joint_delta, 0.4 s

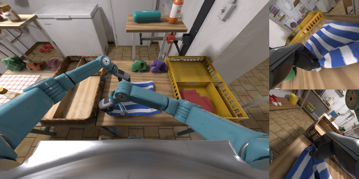R joints 45 1 -72 94 47 -68 -13, 314 151 59, 0 0 -100, -1 100 0, 3, tips 16 41 123, 22 57 125, 5 59 125. L joints 62 23 -69 66 92 -61 -61, 516 70 45, 0 -1 -100, 0 100 -1, 1, tips 14 -35 126, 20 -50 126, 4 -51 126. Torso joints 338. Base. Head 0 57. Camera 127 0 580, 54 0 -84, 0 -100 0

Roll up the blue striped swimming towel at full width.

R498478493465493513494497t501511496i499492497m500496499 L497507501498499498492499t503478492i500512495m501508496 B500500500
